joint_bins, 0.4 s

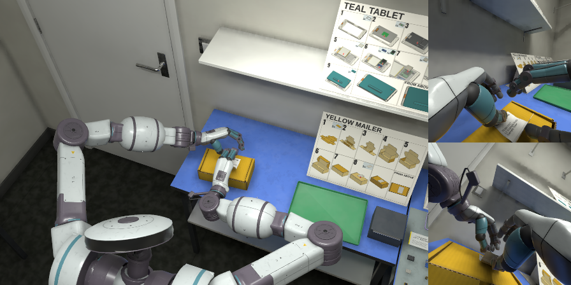R joints 120 46 -102 132 164 91 -76, 752 -88 928, 82 0 -58, 57 -9 81, 54, tips 20 21 154, 30 95 155, 6 95 155. L joints 142 32 -124 96 62 9 76, 826 -92 901, -5 -70 -71, -79 46 -40, 33, tips 22 -31 153, 30 -85 154, 6 -85 155. Torso joints 280. Base. Camera -277 -493 2487, 56 25 -79, 34 -94 -6

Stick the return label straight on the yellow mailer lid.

68 129 205 126 129 110 77 200 128 111 127 128 139 128 128 139 128 127 128 129 128 128 127 127 81 128 128 128 128 128 128 128 128 128 128 128 128 128
